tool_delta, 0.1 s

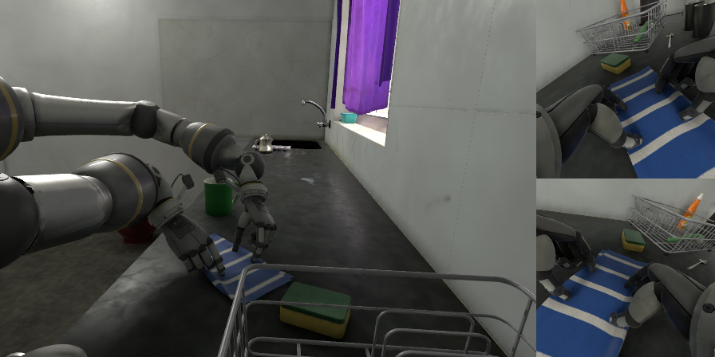R -100 308 558, 32 91 28, 66 0 -75, 32, tips 13 9 104, 13 70 105, 5 37 62, -8 34 55, -18 33 50. L -40 308 612, -32 91 -28, -66 0 75, 32, tips 13 -9 105, 13 -70 105, 5 -36 63, -9 -34 56, -18 -33 50. Camera 1141, 1 24 97, 100 -2 0

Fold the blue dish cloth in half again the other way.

R499500503500500500501t500500500i500500500m500500500r500500501l500500500 L498501503500500500501t499500500i500501500m500500500r500500500l500500500
